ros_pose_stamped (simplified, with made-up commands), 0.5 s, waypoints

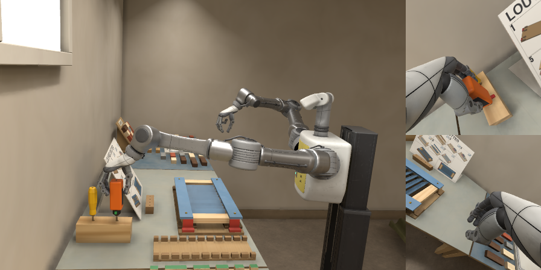R 493 -400 1137, 0 0 -100, 98 21 0, 18, tips 16 34 134, 26 68 135, 7 68 135, -11 43 71. L 864 432 1026, -2 -2 -100, -99 -16 3, 46, tips 13 -18 134, 26 -81 136, 7 -81 135, -11 -79 132. Base. Camera 484 1606 1475, 7 -98 -18, -99 -8 6
right_pose: {position: {x: 0.4932, y: -0.3995, z: 1.1368}, orientation: {x: -0.630, y: -0.776, z: -0.001, w: 0.001}}
right_gripper: {position: 0.0178}
right_thumb: {thumb_x: 0.0158, thumb_y: 0.0337, thumb_z: 0.1341}
right_index: {index_x: 0.0259, index_y: 0.0676, index_z: 0.1353}
right_middle: {middle_x: 0.0070, middle_y: 0.0678, middle_z: 0.1350}
right_ring: {ring_x: -0.0111, ring_y: 0.0435, ring_z: 0.0714}
left_pose: {position: {x: 0.8636, y: 0.4322, z: 1.0264}, orientation: {x: 0.761, y: -0.649, z: -0.003, w: 0.015}}
left_gripper: {position: 0.0463}
left_thumb: {thumb_x: 0.0133, thumb_y: -0.0185, thumb_z: 0.1339}
left_index: {index_x: 0.0258, index_y: -0.0806, index_z: 0.1357}
left_middle: {middle_x: 0.0072, middle_y: -0.0814, middle_z: 0.1351}
left_ring: {ring_x: -0.0111, ring_y: -0.0790, ring_z: 0.1316}
base: {forward: 0.0000, left: 0.0000, turn_left: 0.000}

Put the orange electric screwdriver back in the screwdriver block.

right_pose: {position: {x: 0.4931, y: -0.4001, z: 1.1364}, orientation: {x: -0.630, y: -0.776, z: -0.002, w: 0.001}}
right_gripper: {position: 0.0183}
right_thumb: {thumb_x: 0.0156, thumb_y: 0.0337, thumb_z: 0.1348}
right_index: {index_x: 0.0260, index_y: 0.0684, index_z: 0.1353}
right_middle: {middle_x: 0.0070, middle_y: 0.0680, middle_z: 0.1350}
right_ring: {ring_x: -0.0111, ring_y: 0.0435, ring_z: 0.0715}
left_pose: {position: {x: 0.8633, y: 0.4311, z: 1.0813}, orientation: {x: 0.758, y: -0.652, z: -0.003, w: 0.015}}
left_gripper: {position: 0.0701}
left_thumb: {thumb_x: 0.0119, thumb_y: -0.0078, thumb_z: 0.1339}
left_index: {index_x: 0.0245, index_y: -0.0930, index_z: 0.1357}
left_middle: {middle_x: 0.0064, middle_y: -0.0936, middle_z: 0.1351}
left_ring: {ring_x: -0.0111, ring_y: -0.0939, ring_z: 0.1316}
base: {forward: 0.0000, left: 0.0006, turn_left: 0.000}
